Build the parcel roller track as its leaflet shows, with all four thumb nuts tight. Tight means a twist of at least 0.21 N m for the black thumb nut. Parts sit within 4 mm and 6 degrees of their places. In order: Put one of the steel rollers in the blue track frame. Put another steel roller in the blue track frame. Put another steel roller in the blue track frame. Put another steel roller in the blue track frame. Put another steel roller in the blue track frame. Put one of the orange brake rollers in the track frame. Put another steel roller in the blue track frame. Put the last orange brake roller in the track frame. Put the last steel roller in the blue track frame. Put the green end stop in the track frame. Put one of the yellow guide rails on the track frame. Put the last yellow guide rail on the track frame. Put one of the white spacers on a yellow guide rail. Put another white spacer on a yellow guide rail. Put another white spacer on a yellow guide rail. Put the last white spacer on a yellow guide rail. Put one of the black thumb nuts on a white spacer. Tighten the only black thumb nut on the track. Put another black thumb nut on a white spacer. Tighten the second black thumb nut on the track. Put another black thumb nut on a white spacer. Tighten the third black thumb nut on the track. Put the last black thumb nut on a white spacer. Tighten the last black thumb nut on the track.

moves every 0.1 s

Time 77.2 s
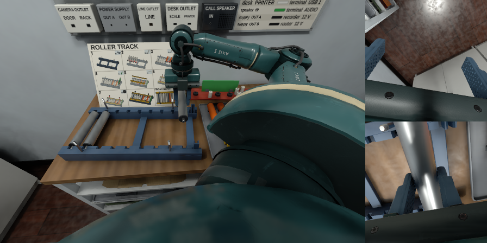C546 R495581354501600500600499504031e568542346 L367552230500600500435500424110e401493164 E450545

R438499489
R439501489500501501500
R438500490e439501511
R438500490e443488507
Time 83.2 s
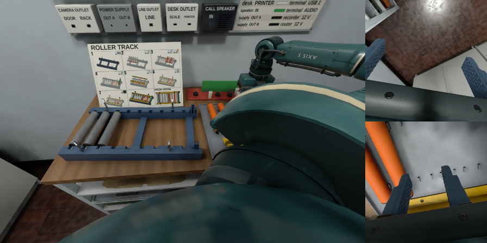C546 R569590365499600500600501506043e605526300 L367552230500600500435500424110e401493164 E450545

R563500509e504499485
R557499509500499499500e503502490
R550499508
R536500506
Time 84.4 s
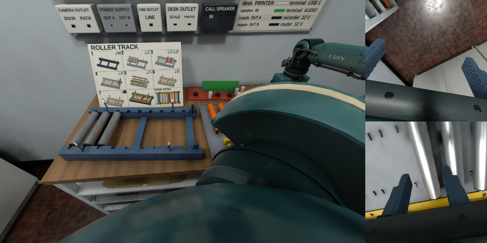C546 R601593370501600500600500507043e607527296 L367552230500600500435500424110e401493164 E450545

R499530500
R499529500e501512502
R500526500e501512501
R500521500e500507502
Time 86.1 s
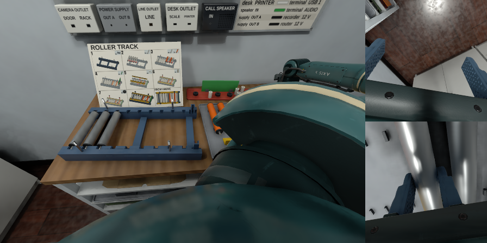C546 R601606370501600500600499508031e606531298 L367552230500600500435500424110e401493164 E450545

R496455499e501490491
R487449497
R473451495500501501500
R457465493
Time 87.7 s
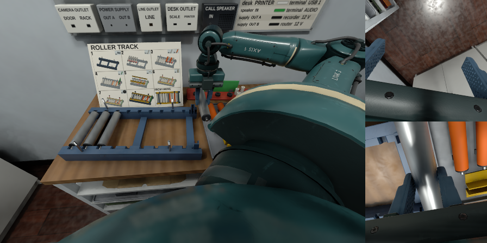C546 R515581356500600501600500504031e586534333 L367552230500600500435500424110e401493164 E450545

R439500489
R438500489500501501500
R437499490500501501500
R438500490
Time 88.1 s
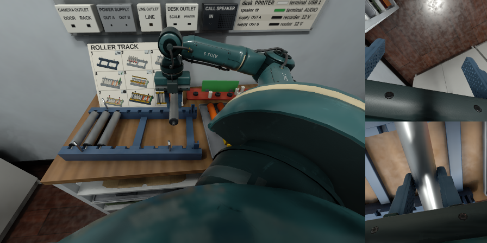C546 R488582351500600500600500503031e560545349 L367552230500600500435500424110e401493164 E450545

R438500490e435511516
R438500489500501500500e437499511
R437499489e439491506
R438499490e443489501
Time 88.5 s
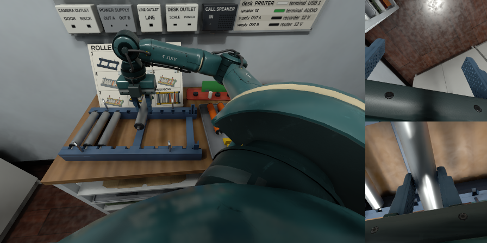C546 R464582347501600500600499502031e532547354 L367553230500600500435500424110e401493164 E450545

R441501490500501501500
R452510492497501501500
R466519495494500501500
R483522498493500501500
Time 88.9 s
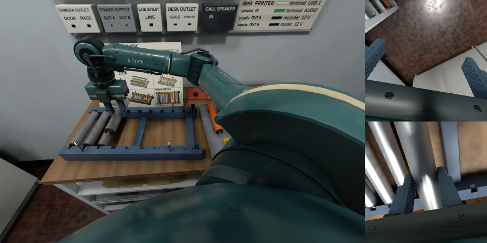C546 R439586343501600495600499501031e512547352 L367552230500600500435500424110e401493164 E450545

R495519500494500501500
R501511501
hold
hold
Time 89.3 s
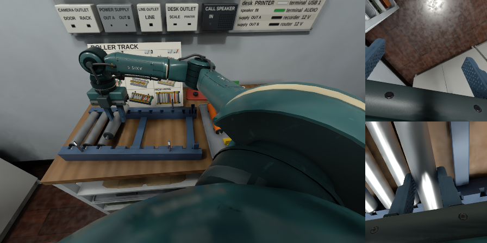C546 R438592343500600490600500501031e512549351 L367552230500600500435500424110e401493164 E450545

R500499500
R500500500
R500505499
R500512499
R500515499
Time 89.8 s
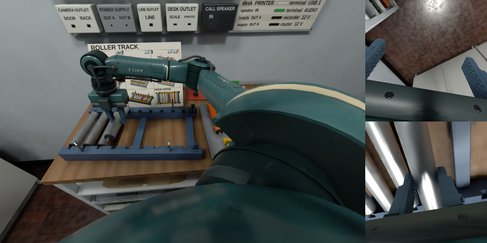C546 R438595342500600490600500501031e512551351 L367552230500600500435500424110e401493164 E450545

R500515500499500500500
R500513502
R500510504500500500500
R500508503503500500500
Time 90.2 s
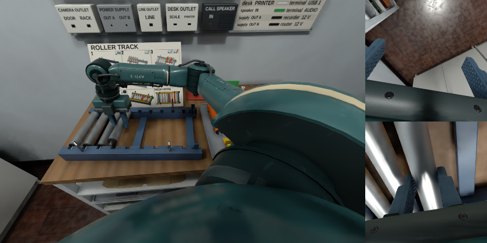C546 R438601343500599489600500501031e512553351 L367552230500600500435500424110e401493164 E450545

R500508501505500500500
R500508500507500500500
R500508499507500501500
R500504499504499501500
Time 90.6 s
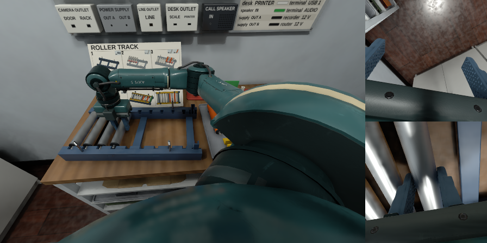C546 R438605343500600499600500501031e513554350 L367552230500600500435500424110e401493164 E450545

hold
hold
R500500500500500500514
R500500500500500500512
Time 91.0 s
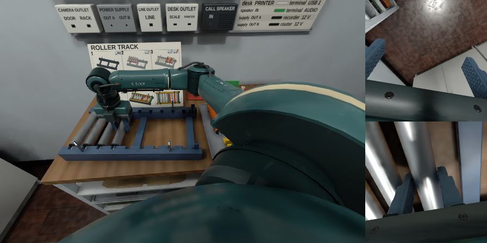C546 R438605343500600500600500501037e513554350 L367552230500600500435500424110e401493164 E450545

hold
hold
R500496500
R501486500
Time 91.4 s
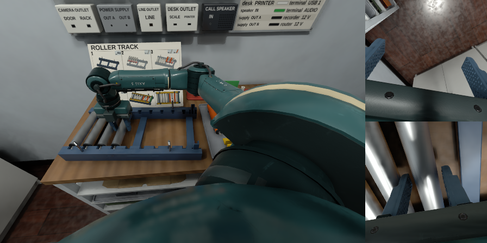C546 R438605343500600500600500501043e513554351 L367552230500600500435500424110e401493164 E450545

R506474501
R516465503
R532468505
R550482508500499499500
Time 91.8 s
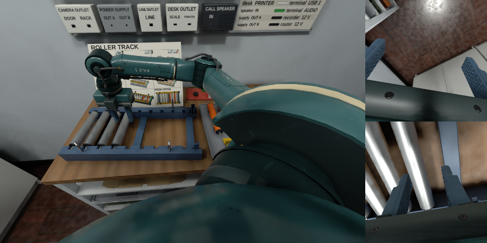C546 R445591344499600500600501501043e519549353 L367552230500600500435500424110e401493164 E450545

R561494510
R564499510
R565501510
R565501510499499500500
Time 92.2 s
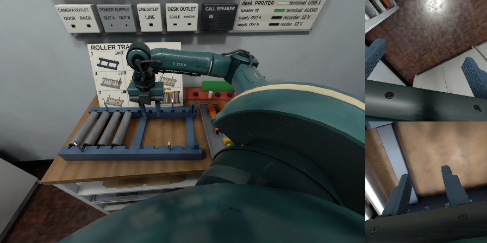C546 R473590349500600501600500502043e547546353 L367552230500600500435500424110e401493164 E450545

R565501510
R565501510500499499500
R565501509
R564500509
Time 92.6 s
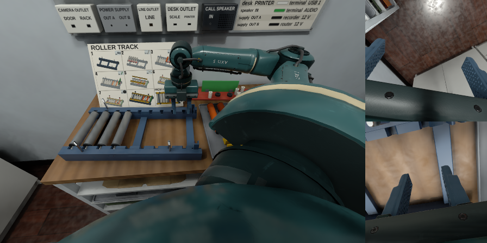C546 R501590353500600501600500503043e576539341 L367552230500600500435500424110e401493164 E450545

R563500509500499500500
R563500510e544481454
R564499510e537486453
R563499510e529487455
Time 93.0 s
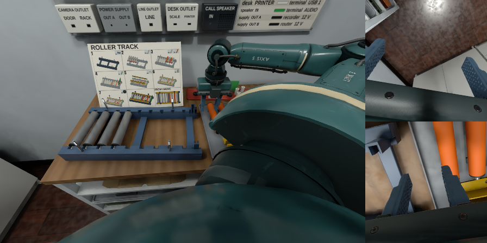C546 R529590357499600501600500504043e595531321 L367552230500600500435500424110e401493164 E450545

R563500510500499499500e523489458
R564500510
R564500510500499500500
R565500510
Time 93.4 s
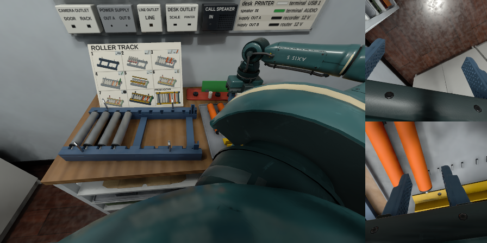C546 R554590361500600500600500505043e604527303 L367553230500600500435500424110e401493164 E450545

R564500510500499499500e507499476
R565500511e505502482
R565500511500499499500e503502489
R564500511e502502494
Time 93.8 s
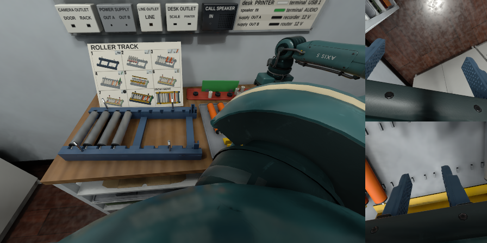C546 R586590366500600500600500507043e607526294 L367552230500600500435500424110e401493164 E450545

R560500511500499500500e501504498
R554500510e500505504
R542500508
R529500506
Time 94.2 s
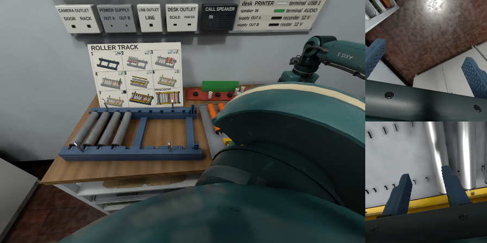C546 R610590370499600500600501507043e607529295 L367553230500600500435500424110e401493164 E450545

R516500504
R506499502
hold
hold
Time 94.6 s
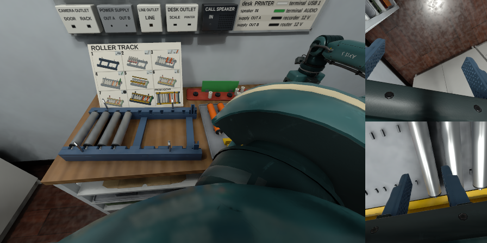C546 R614590371500600500600500507043e607529296 L367553230500600500435500424110e401493164 E450545

hold
R500508500
R500517500
R499526500500499500500
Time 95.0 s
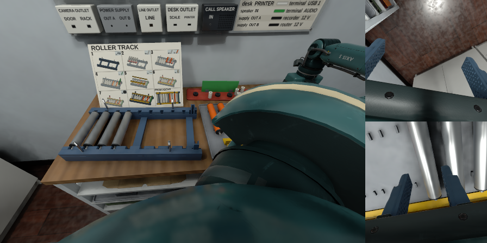C546 R614593371500600500600500507043e607529297 L367553230500600500435500424110e401493164 E450545

R499530500
R500529500e500511502
R501526500e500512504
R500521501
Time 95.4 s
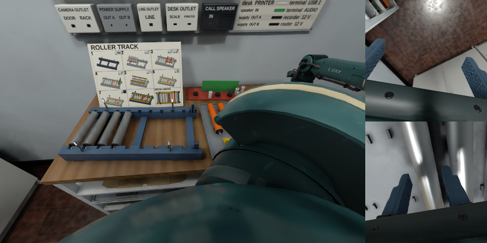C546 R614606371500600500600500508043e607533298 L367552230500600500435500424110e401493164 E450545

R499516501
R500509500
hold
hold
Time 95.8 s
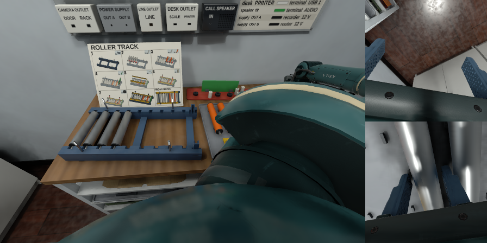C546 R614610371500600500600500508043e606535299 L367552230500600500435500424110e401493164 E450545

R500500500500500499476
hold
hold
hold
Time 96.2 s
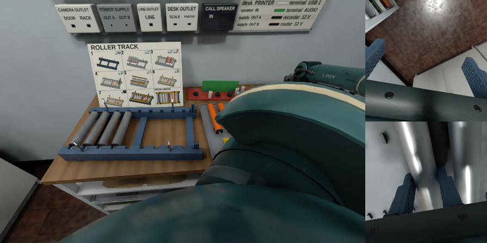C546 R614610371501600500600499508032e606534299 L367552230500600500435500424110e401493164 E450545

hold
hold
R500491500
R500481500
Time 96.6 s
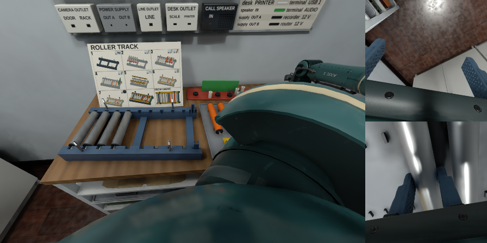C546 R614608371501600500600499508031e606534299 L367552230500600500435500424110e401493164 E450545

R499466499
R497454499e501488492
R486448497
R473451495
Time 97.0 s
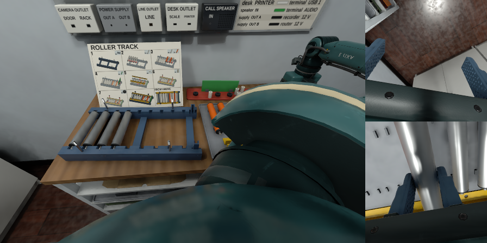C546 R611591371501600500600499508031e607528296 L367552230500600500435500424110e401493164 E450545

R457466493500501501500
R445482491e500494495
R439493490500501500500e500498499
R438499489e499498504
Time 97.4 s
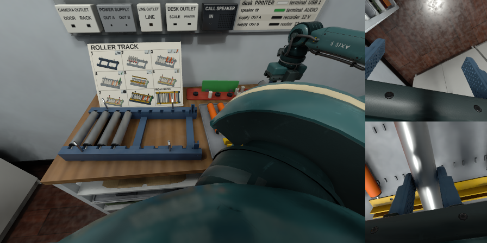C546 R586581366501600501600499507031e607524293 L367552230500600500435500424110e401493164 E450545

R437501489e497499511
R437501489e496500516
R437500490500501501500e494501522
R437500490e491504529
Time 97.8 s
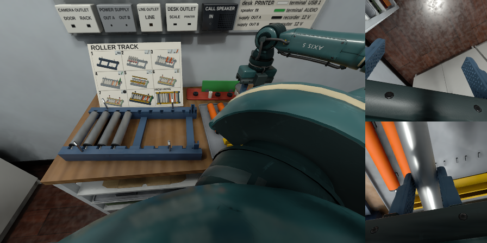C546 R559581362501600501600499506031e605524300 L367552230500600500435500424110e401493164 E450545

R439500490499501501500
R438500490
R437500490
R437500490500501500500
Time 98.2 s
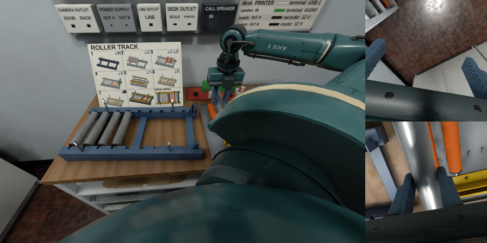C546 R531581357501600500600499505031e598527317 L367552230500600500435500424110e401493164 E450545

R438501489
R438502489500501501500
R438501490
R437500490
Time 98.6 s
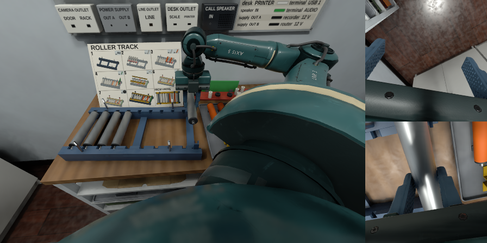C546 R504582352501600500600500503031e580537338 L367552230500600500435500424110e401493164 E450545

R438499489500501500500e439525537
R438499489
R438499489
R438500488500501501500
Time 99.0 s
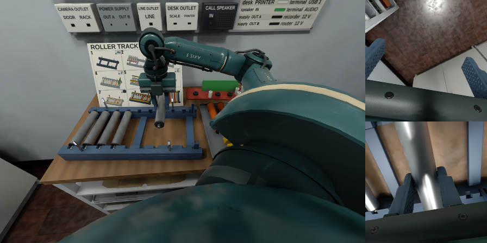C546 R480581348501600500600499502031e552546352 L367552230500600500435500424110e401492164 E450545

R438499488e437501509
R442501488e445488505
R453510491497500501500e459493501
R466520494494501501500e471505498
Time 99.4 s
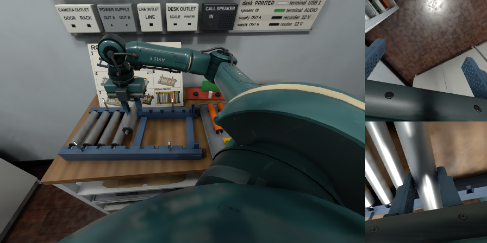C546 R454585343501600497600499501031e528546354 L367552230500600500435500424110e401493164 E450545

R482522497493500501500
R495519499494500501500
R501511500496500500500
hold
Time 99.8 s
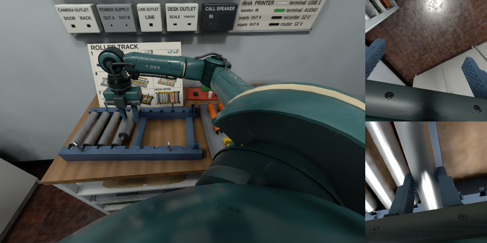C546 R450592343500599490600500501031e524549353 L367552230500600500435500424110e401493164 E450545

hold
R500506500
R500513500
R500516500
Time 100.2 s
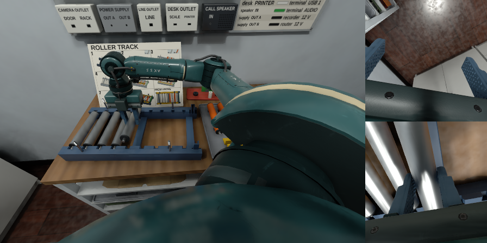C546 R451595343501599490600499501031e524550353 L367552230500600500435500424110e401493164 E450545

R500515501
R500512502
R500509504
R500508503502500501500
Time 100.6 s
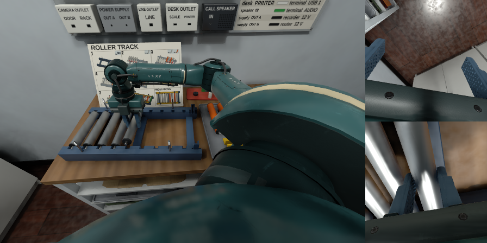C546 R450601344500599490600500501031e525553353 L367552230500600500435500424110e401493164 E450545

R500508501505500501500
R500509500507500500500
R500508499507500500500
R500504499504500500500
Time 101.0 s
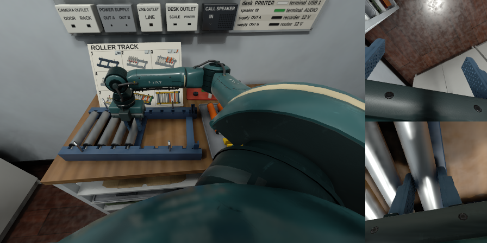C546 R450605343500600500600500501031e525554353 L367552230500600500435500424110e401493164 E450545

R500501499
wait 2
R500501500500500500514
R500501500500500500512
hold
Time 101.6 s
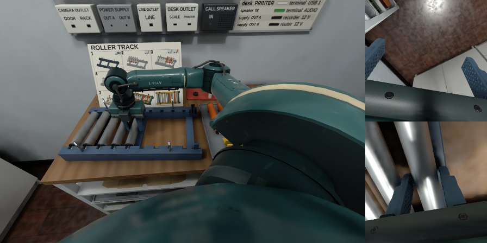C546 R450605343500600500600500501037e525554353 L367552230500600500435500424110e401493164 E450545

hold
R500495500
R500486500
R505475501
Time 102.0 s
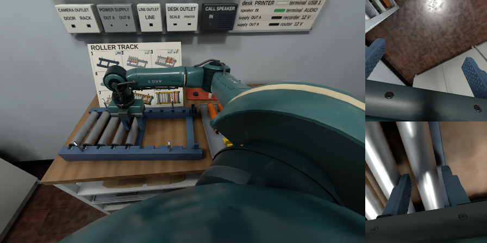C546 R450602343500600500600500501043e525553353 L367552230500600500435500424110e401493164 E450545

R514466503
R529469507500499500500
R546482512
R557493515500499499500
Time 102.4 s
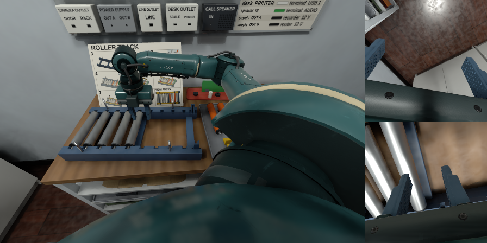C546 R463591347499600500600500502043e537548354 L367552230500600500435500424110e401493164 E450545

R562498515500498499500
R563500515
R561500514499498500500
R560500515
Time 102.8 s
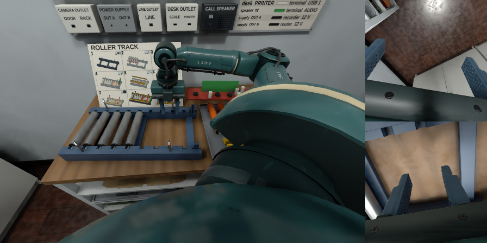C546 R487590352500600500600500504043e565543347 L367552230500600500435500424110e401493164 E450545

R560500516500499499500
R560500515500499499500
R561500515500498500500
R558500514e537487463
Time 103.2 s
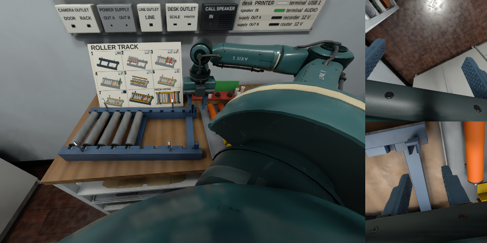C546 R517590360500600500600500507043e587534332 L367552230500600500435500424110e401493164 E450545

R551500513e527491468
R540500510500499499500
R528500507500499499500
R515500504
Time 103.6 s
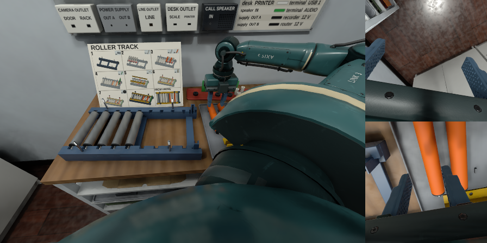C546 R535590364500600500600500508043e596531321 L367552230500600500435500424110e401493164 E450545

R507500502
hold
hold
hold
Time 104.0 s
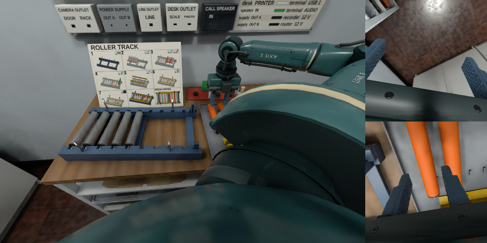C546 R536590365500600500600500508043e596530320 L367552230500600500435500424110e401493164 E450545

R499507500
R498516500
R498524501
R498529501
